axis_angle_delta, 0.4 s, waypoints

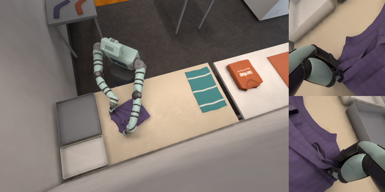R 582 163 47, -21 8 -97, 92 -33 -23, 1, tips 15 36 103, 18 50 106, 5 50 105. L 715 385 49, -21 12 -97, -84 49 24, 0, tips 14 -41 100, 18 -49 105, 4 -46 104. Base. Camera 781 554 1430, -32 -12 -94, -42 91 3

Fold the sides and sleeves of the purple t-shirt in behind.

right position: 0.0 0.0 0.0; rotation: -0.42 -0.89 0.17 0.1; gripper: 0.0; thumb: 0.3 3.0 -1.8; index: -0.2 -2.4 -1.2; middle: 0.0 -1.1 -0.6
left position: 0.0 0.0 0.0; rotation: 0.99 -0.11 0.06 0.3; thumb: 0.3 -2.2 -1.3; index: -0.2 2.1 -1.1; middle: 0.0 0.8 -0.3
base: 0.0 0.0 0.0
